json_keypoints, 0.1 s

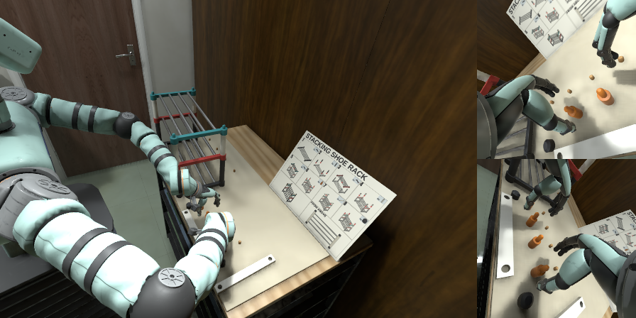R 447 -306 78, 0 1 -100, 82 57 0, 63, tips 13 1 104, 20 77 105, 6 77 105. L 472 -170 78, 0 0 -100, -100 -8 0, 64, tips 12 -1 104, 20 -77 106, 5 -78 105. Base. Camera 130 -703 783, 53 60 -60, 78 -62 7
{"right": {"points": [446.7, -306.7, 198.0, 412.4, -329.8, 77.9, 480.8, -282.1, 78.1], "thumb": [13.1, 1.4, 104.1], "index": [20.4, 77.4, 105.0], "middle": [5.9, 77.4, 104.9]}, "left": {"points": [471.9, -169.2, 198.3, 430.0, -173.3, 78.3, 513.8, -166.2, 78.3], "thumb": [12.3, -0.9, 104.2], "index": [19.8, -77.5, 105.6], "middle": [5.5, -77.7, 105.1]}, "base": [0.0, 0.0, 0.000]}

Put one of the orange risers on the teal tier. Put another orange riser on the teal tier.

{"right": {"points": [445.3, -307.0, 191.3, 411.2, -331.0, 71.3, 479.8, -283.2, 71.3], "thumb": [13.2, 1.4, 104.1], "index": [20.4, 77.8, 104.7], "middle": [5.8, 77.0, 104.8]}, "left": {"points": [471.4, -169.1, 192.6, 429.2, -173.3, 72.6, 513.4, -165.5, 72.5], "thumb": [12.4, -0.9, 104.2], "index": [19.8, -78.1, 105.5], "middle": [5.4, -77.8, 105.1]}, "base": [0.1, 0.0, 0.000]}
